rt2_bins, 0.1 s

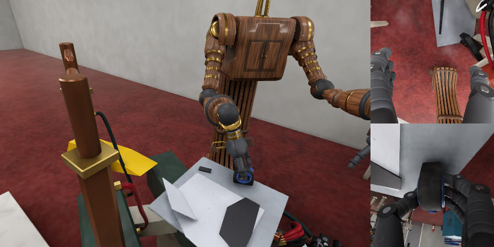R 681 -268 48, 28 31 -91, -91 38 -15, 27, tips 0 -22 144, 23 23 146, 0 23 146, -23 23 146. L 700 237 65, 0 0 -100, 0 -100 0, 126, tips 0 76 145, 23 -74 147, 0 -74 147, -23 -74 147. Camera 1209 -582 553, -87 14 -48, 14 99 4

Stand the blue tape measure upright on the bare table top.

0 128 128 127 128 128 128 229 128 128 128 128 128 128 128 128 128 128 128 128 128 128 128 128 128 128 0 128 128 128 128 128 128 128 128 128 128 128 128
